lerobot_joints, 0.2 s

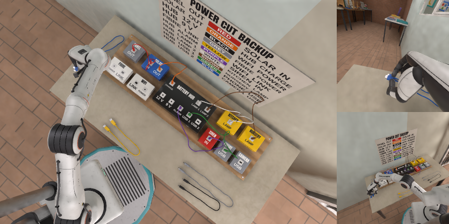R joints -54 54 70 -107 -62 123, 324 667 51, -36 0 -93, -16 98 6, 1, tips 25 50 155, 26 81 157, 9 64 89, -14 62 79, -31 60 72. Torso joints 487. Base. Camera 529 49 1277, 7 13 -99, 86 -51 0
{"j1.pos": -53.5, "j2.pos": 53.8, "j3.pos": 70.3, "j4.pos": -107.1, "j5.pos": -62.3, "j6.pos": 123.1, "grip.pos": 1, "thumb_x.pos": 24.8, "thumb_y.pos": 49.5, "thumb_z.pos": 154.8, "index_x.pos": 25.7, "index_y.pos": 80.9, "index_z.pos": 156.6, "middle_x.pos": 9.2, "middle_y.pos": 63.8, "middle_z.pos": 88.6, "ring_x.pos": -13.9, "ring_y.pos": 61.5, "ring_z.pos": 79.4, "little_x.pos": -30.8, "little_y.pos": 59.9, "little_z.pos": 72.0, "t1.pos": 487.2, "forward.pos": 0.0, "left.pos": 0.0, "turn_left.pos": 0.0}

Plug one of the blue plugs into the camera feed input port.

{"j1.pos": -53.5, "j2.pos": 53.6, "j3.pos": 70.2, "j4.pos": -107.3, "j5.pos": -62.7, "j6.pos": 123.6, "grip.pos": 0, "thumb_x.pos": 25.5, "thumb_y.pos": 55.3, "thumb_z.pos": 152.2, "index_x.pos": 26.1, "index_y.pos": 76.7, "index_z.pos": 154.6, "middle_x.pos": 9.2, "middle_y.pos": 63.8, "middle_z.pos": 89.0, "ring_x.pos": -14.4, "ring_y.pos": 61.3, "ring_z.pos": 79.7, "little_x.pos": -30.2, "little_y.pos": 59.8, "little_z.pos": 72.0, "t1.pos": 487.2, "forward.pos": 0.0, "left.pos": 0.0, "turn_left.pos": 0.0}
